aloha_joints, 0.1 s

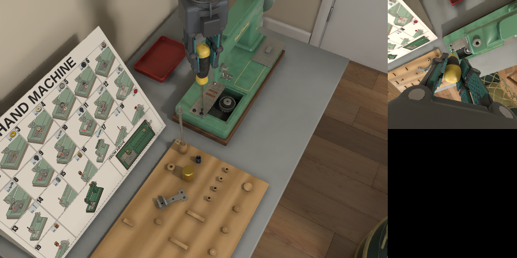R joints 123 8 50 66 135 77 96, 890 34 247, 0 1 -100, -81 -58 -1, 28. Torso joints 530. Base. Camera 727 605 840, 17 -54 -82, -96 -29 -1
[2.148, 0.132, 0.875, 1.159, 2.361, 1.337, 1.671, 0.25, 0.530, 0.000, 0.000, 0.000]

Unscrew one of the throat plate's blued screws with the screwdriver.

[2.161, 0.121, 0.845, 1.162, 2.390, 1.321, 1.833, 0.00, 0.530, 0.000, 0.000, 0.000]
